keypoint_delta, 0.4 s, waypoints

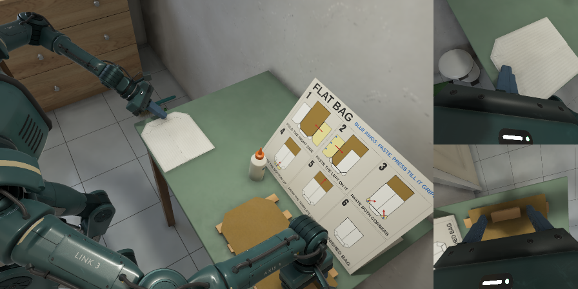R 216 799 193, 16 95 -27, -86 0 -51, 85. L -178 815 767, 70 71 -11, -16 0 -99, 0. Base. Camera 837, 1 79 62, 100 -1 0

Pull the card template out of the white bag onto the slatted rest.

R484445515509494503525502497 L500502500501499500501499500 B500500500
